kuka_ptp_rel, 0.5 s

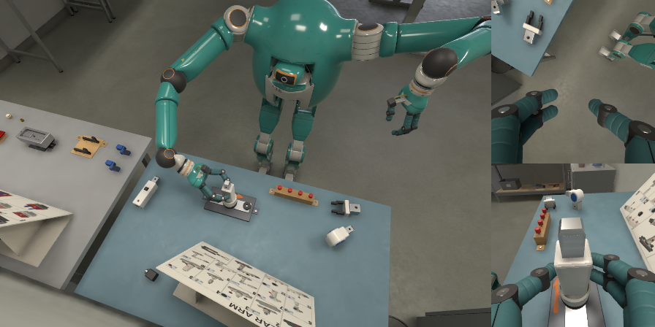R joints 77 50 -63 58 141 -63 2, 610 -113 119, 3 86 -51, 100 -2 1, 35, tips 0 -26 145, 12 26 146, -12 26 146. L joints 116 115 -80 129 -65 95 -110, 313 371 300, -1 -1 -100, -87 -49 1, 38, tips 0 28 145, 12 -27 147, -12 -27 146. Torso joints 445. Base. Camera 979 79 967, -50 -16 -85, -29 96 -1

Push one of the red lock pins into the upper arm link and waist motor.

R: PTP_REL {A1 0.02, A2 0.03, A3 0.02, A4 -0.01, A5 0.00, A6 -0.05, A7 0.02}
R: GRIP(51.5)
R: SET_thumb({thumb_x 0.0, thumb_y -7.6, thumb_z 1.1})
R: SET_index({index_x 0.0, index_y 5.7, index_z 0.1})
R: SET_middle({middle_x 0.0, middle_y 5.7, middle_z 0.1})
L: GRIP(38.1)
